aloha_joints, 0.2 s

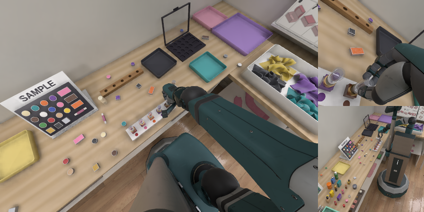R joints -74 -12 140 17 1, 151 368 103, -2 -3 -100, 29 96 -3, 13, tips 16 32 124, 22 60 125, 4 60 125. Torso joints 480. Base. Head 52 69. Camera -25 217 606, 23 28 -93, 78 -62 0
[-1.286, -0.201, 2.436, 0.292, 0.014, 0.13, 0.016, 0.032, 0.124, 0.022, 0.060, 0.125, 0.004, 0.060, 0.125, 0.480, 0.000, 0.000, 0.000, 0.900, 1.200]

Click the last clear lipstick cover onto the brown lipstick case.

[-1.287, -0.196, 2.443, 0.280, 0.015, 0.00, 0.018, 0.055, 0.116, 0.021, 0.046, 0.119, 0.004, 0.052, 0.122, 0.480, 0.000, 0.000, 0.000, 0.900, 1.200]
